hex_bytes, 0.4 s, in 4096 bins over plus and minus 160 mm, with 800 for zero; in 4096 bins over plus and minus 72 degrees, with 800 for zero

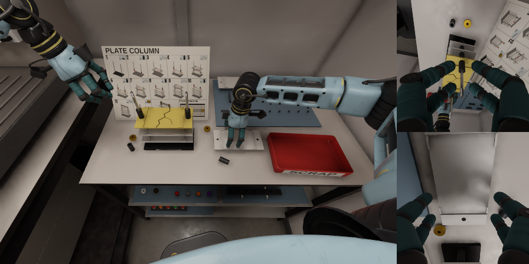R 131 513 375, -2 100 1, -2 1 -100, 84, tips 18 -50 131, 19 51 131, -19 51 132, -19 -51 132. L -273 309 371, 30 95 8, -24 -1 97, 21, tips 18 19 130, 19 -18 129, -19 -17 129, -19 17 130. Base. Camera 573, 0 80 60, 100 0 0

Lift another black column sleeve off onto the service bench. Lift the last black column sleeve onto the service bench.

5D38215E484667E8C48FE8008CF80380074B80480074A8048008B58047CE7D09327D76F57B6C05800800800800800800800800800800800800800800800
